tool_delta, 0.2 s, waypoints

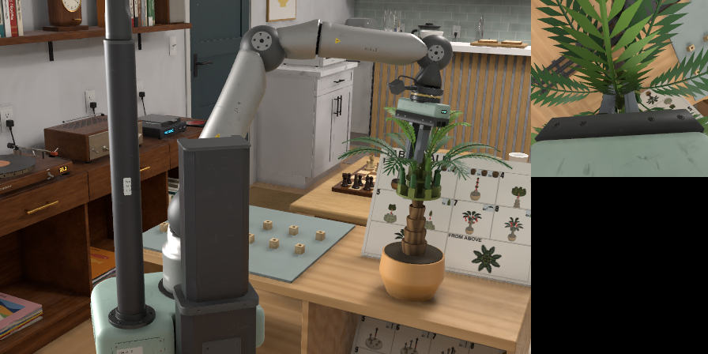R 329 357 1393, -13 99 -10, -58 0 81, 13. Base. Camera 686, 0 28 96, 100 -2 0

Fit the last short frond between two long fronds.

R500500500500500500513 B500500500
